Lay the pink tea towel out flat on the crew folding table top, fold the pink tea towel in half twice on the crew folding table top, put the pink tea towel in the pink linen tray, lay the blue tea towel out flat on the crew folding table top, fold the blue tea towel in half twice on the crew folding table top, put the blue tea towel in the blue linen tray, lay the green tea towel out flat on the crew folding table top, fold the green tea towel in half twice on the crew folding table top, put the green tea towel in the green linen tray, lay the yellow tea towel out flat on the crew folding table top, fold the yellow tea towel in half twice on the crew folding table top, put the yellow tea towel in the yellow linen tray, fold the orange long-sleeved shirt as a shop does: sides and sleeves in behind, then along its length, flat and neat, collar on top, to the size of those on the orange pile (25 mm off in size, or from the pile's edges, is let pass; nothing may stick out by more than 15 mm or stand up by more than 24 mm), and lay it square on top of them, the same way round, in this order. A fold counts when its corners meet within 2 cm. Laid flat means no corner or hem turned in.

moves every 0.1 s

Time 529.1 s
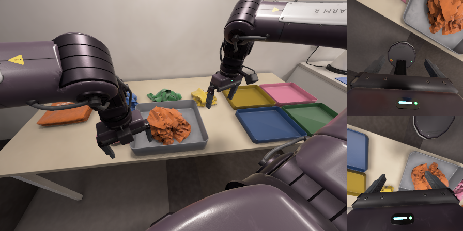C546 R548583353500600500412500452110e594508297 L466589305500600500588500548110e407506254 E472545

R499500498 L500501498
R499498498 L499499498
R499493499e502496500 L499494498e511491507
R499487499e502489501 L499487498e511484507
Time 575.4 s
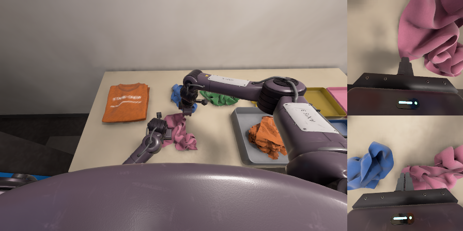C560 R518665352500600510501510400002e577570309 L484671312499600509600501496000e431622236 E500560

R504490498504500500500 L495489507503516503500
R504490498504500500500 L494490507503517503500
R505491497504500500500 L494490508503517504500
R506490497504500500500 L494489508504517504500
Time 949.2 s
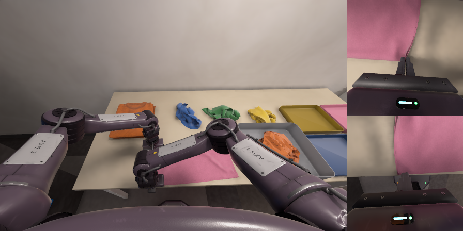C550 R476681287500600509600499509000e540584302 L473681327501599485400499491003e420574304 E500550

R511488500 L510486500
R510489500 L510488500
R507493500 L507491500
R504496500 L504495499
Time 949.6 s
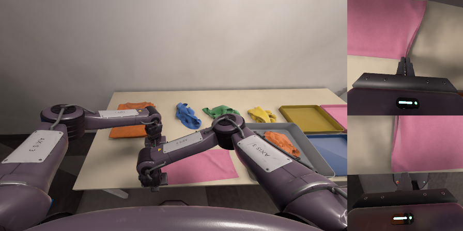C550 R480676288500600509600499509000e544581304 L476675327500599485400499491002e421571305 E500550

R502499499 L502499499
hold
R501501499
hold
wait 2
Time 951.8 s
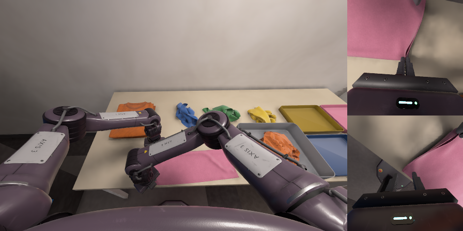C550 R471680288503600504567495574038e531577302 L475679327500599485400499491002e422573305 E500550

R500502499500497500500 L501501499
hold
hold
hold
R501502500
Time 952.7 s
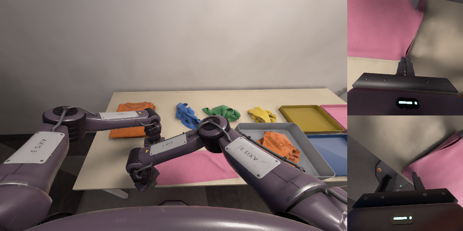C550 R471683289503600504564495577038e533581301 L475679327500599485400499491002e422573305 E500550

R502511500
R501509500
R501507499e503506497
R501505499e505508497
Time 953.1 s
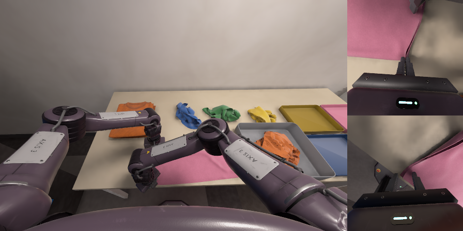C550 R472687290503600504564495577038e533583300 L475679327500599485400499491002e422573305 E500550

Re504507498
hold
hold
hold
R501505499500500500495
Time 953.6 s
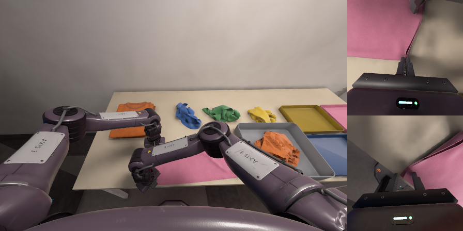C550 R472687290503600504564495577038e534585300 L475679327500599485400499491002e422573305 E500550

hold
hold
R501505499500500500505
R501505499500500500504
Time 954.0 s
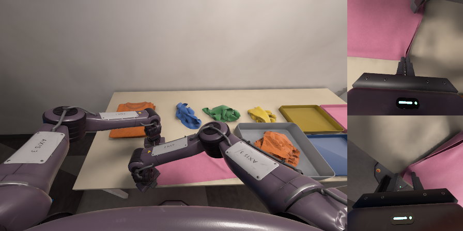C550 R472687290503600504564494577029e534585300 L475679328500599485400499491002e422573305 E500550

hold
R501505499499500501504
R502505500
R502505499500500501504
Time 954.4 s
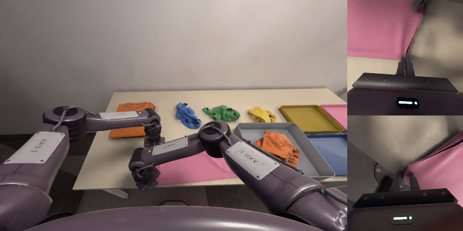C550 R472687290503600504564495577023e534585300 L475679327500599485400499491002e422573305 E500550

R502505500500500500500
R501505499499500500492
R502505500
R502505499499500501497
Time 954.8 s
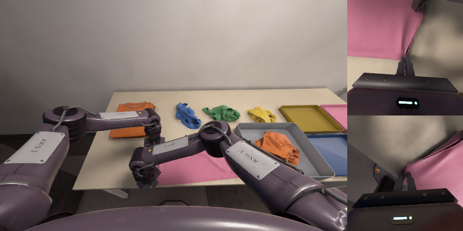C550 R472687291504600505564494577010e534585300 L475679327500599485400499491002e422573305 E500550

R502505500
R502505500
R503505500
R503505500
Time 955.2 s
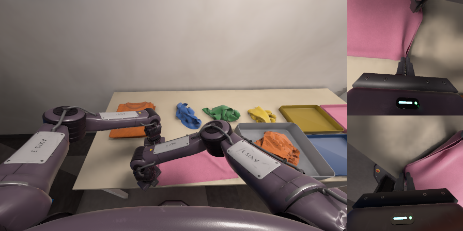C550 R473686292503600504564495577006e535585301 L475679327500599485400499491002e422573305 E500550

R503505501
R503505501500500500495
R503505501
hold
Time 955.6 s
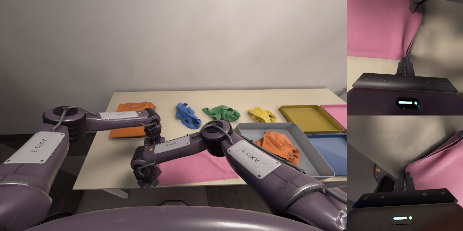C550 R473686292503600504564495577003e535584301 L475679328500599485400499491002e422573305 E500550

hold
hold
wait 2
R503503500500501501500 L501500499
R504499500 L502500499
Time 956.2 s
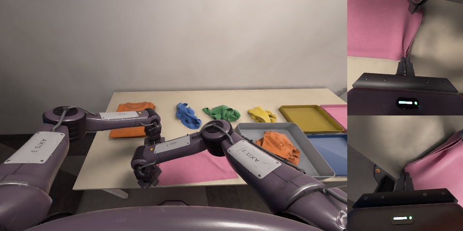C550 R473686292503600504564495576003e536584301 L475679327500599485400499491002e422573305 E500550

R504495500500502502500 L503499499
R504491500500503502500 L504498499
R505488500500503502500 L504497498
R507487499501504502500 L506495499
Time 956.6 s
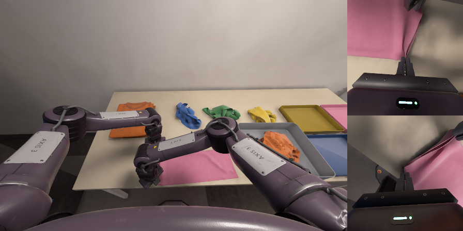C550 R475682292500600504567497574002e540583303 L476678327500599485400499491002e422573305 E500550

R510487499502505501500 L507493500
R512487499502505500500 L508492501
R512487499502505500500 L508492501
R512488499502505500500 L508493501
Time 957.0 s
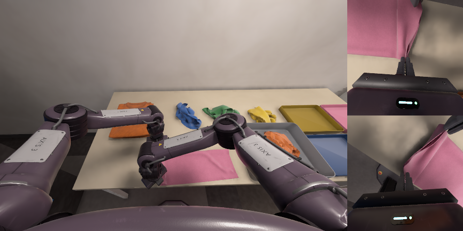C550 R479676292500600507573495568002e546581305 L479674328500599485400499491002e424571306 E500550

R510490499502505500500 L507494500
R507493499501504500500 L505496500
R503497499e501491504 L503498499
R502500499
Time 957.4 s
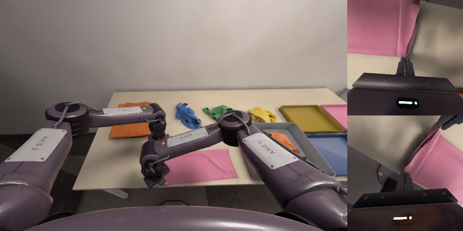C550 R482673292500600509576494564002e548578306 L481672328500599485400499491002e425571306 E500550

hold
hold
hold
R502498499501502500500e502494502 L503498500
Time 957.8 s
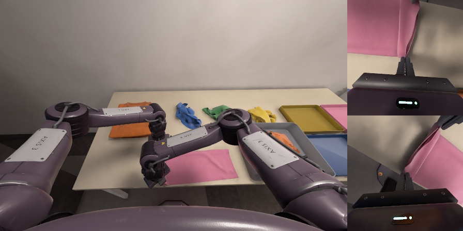C550 R483673292500600509576494564002e548578306 L481672328500599485400499491002e425571306 E500550

R505495500501505501500e503489504 L505495500499500500500
R510490501501508501500e507483507 L509489500
R514485501502512501500e509478508 L514485499498500500500e512486507
R517481501502514502500e511475508 L517481499498500500500e517479509
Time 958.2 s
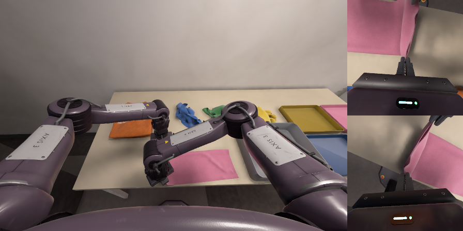C550 R486668293500599511584494555002e550572309 L485668328501599483400499491002e428568308 E500550

R519480501502515502500e513474508 L517479500498500501500e517478508
R520480502502515501500e513473507 L516479500498500501500e517478507
R518481502502515501500e512472505 L515480501498500500500e516478506
R516483501501515502500e512474504 L514482501e515480504
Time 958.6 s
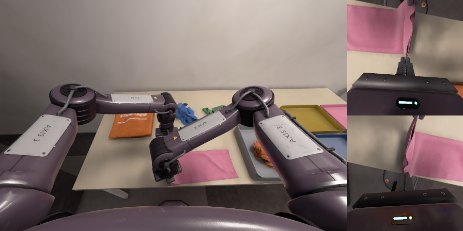C550 R495658294499599514595496532002e555561311 L492657329500598480400498491002e434558311 E500550

R515486499500515502500e513480502 L513485500e513485503
R514487499500514501500e513481502 L513487499
R512488500500512501500e510479502 L513488500
R509492501500509501500e509484500 L509492500e509490501
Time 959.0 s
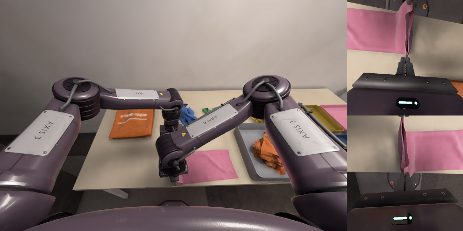C550 R500652294500599514599498512002e559552312 L498652330500598480400498490002e439553312 E500550

R505496499500506501500e508492500 L505496499e507489501
R502498499
hold
hold
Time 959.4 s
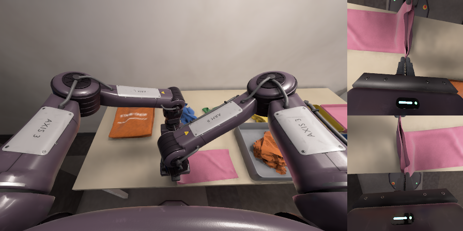C550 R501651294500599514600499509002e561550312 L499650329500598480400498491002e440551312 E500550

hold
hold
hold
B500494500
B501484500
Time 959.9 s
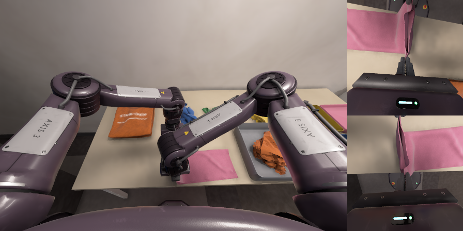C550 R502651294500599514600499509002e561550312 L499650330500598480400498491002e441551312 E500550

B502472501
B503462500
B503454500
B504448500
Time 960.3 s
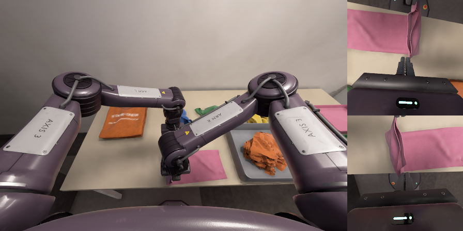C550 R502651295500599514600499509002e558550312 L499651330500598480400498491002e438551312 E500550

B504444500
B504441501
B504442501
B504445500
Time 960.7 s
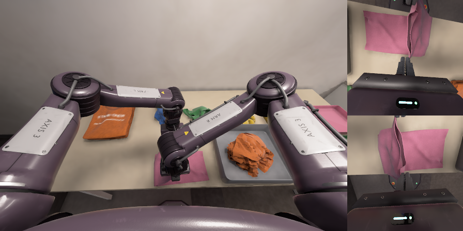C550 R501651295500599514600499509002e557550312 L499650330500598480400498491002e437551312 E500550

B503450500
B502457500
B502466500
B502477500
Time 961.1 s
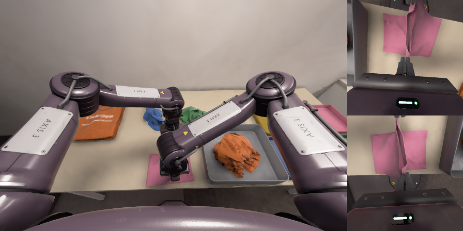C550 R498651294499599514600500509002e553550312 L496650329499598480400497491002e433550311 E500550

B501488500
hold
hold
hold
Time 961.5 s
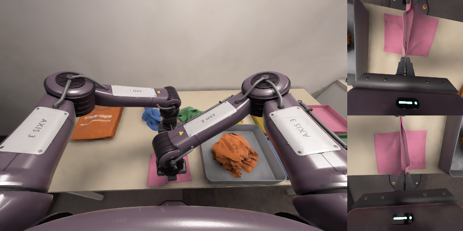C550 R498651295500599514600499509002e555550313 L495650330501598480400499490002e435550312 E500550

hold
hold
hold
hold
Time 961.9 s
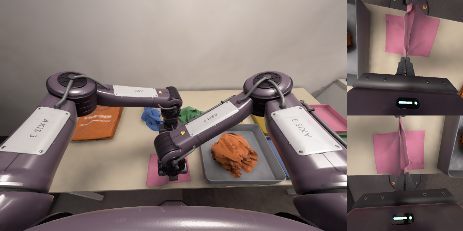C550 R498651295499599515600499509002e554550313 L495650330500598480400498491002e433550312 E500550

hold
hold
hold
L500500498
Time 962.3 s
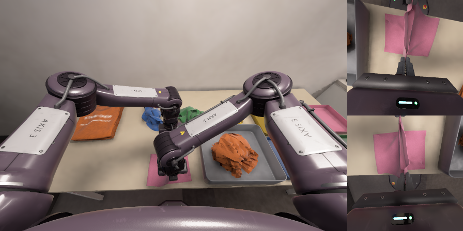C550 R498651295500599514600499509002e554550312 L495650330500598480400498490002e434550312 E500550

R499500498
hold
R498501499
hold
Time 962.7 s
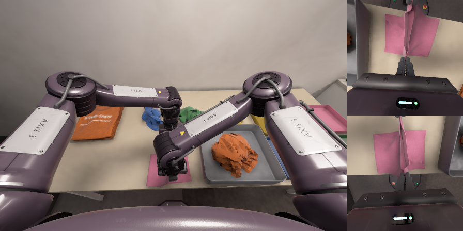C550 R498651295500599514600499509002e554550313 L495650330500598480400498491002e434550312 E500550

hold
hold
R501503499500502500500 L501503498
R503506499499505500500 L503506498
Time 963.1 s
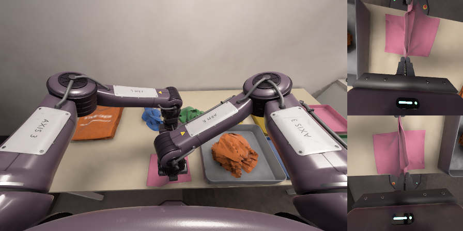C550 R498651295500599514600499507002e554550313 L496651330500598480400498490002e434550312 E500550

R506512500499510501500 L507511499501500500500
R509517500498514502500 L511516499502501500500
R510519499498516502500 L513519497
R510519499498516502500 L513519497502500499500
